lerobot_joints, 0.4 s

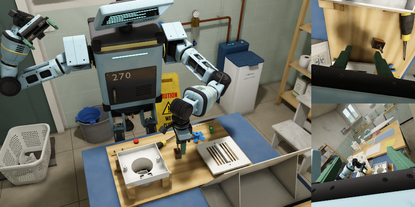R joints 48 72 59 139 -71 89 60, 213 -345 584, 89 45 -7, 37 -82 -44, 110. L joints 84 26 -72 88 -106 99 -34, 504 134 129, 0 1 -100, -100 3 0, 55. Torso joints 501. Base. Camera 1322 -148 988, -79 17 -59, 24 97 -3
{"right_j1.pos": 47.6, "right_j2.pos": 71.6, "right_j3.pos": 58.6, "right_j4.pos": 138.5, "right_j5.pos": -70.5, "right_j6.pos": 88.6, "right_j7.pos": 59.9, "right_grip.pos": 100, "left_j1.pos": 84.0, "left_j2.pos": 26.4, "left_j3.pos": -72.2, "left_j4.pos": 88.0, "left_j5.pos": -106.5, "left_j6.pos": 99.4, "left_j7.pos": -33.7, "left_grip.pos": 50, "t1.pos": 501.2, "forward.pos": 0.0, "left.pos": 0.0, "turn_left.pos": 0.0}

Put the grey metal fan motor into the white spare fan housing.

{"right_j1.pos": 47.6, "right_j2.pos": 71.5, "right_j3.pos": 58.6, "right_j4.pos": 138.5, "right_j5.pos": -70.5, "right_j6.pos": 88.6, "right_j7.pos": 59.8, "right_grip.pos": 100, "left_j1.pos": 81.9, "left_j2.pos": 30.1, "left_j3.pos": -72.4, "left_j4.pos": 97.4, "left_j5.pos": -106.3, "left_j6.pos": 99.6, "left_j7.pos": -30.2, "left_grip.pos": 50, "t1.pos": 501.2, "forward.pos": -0.2, "left.pos": 0.2, "turn_left.pos": 0.0}
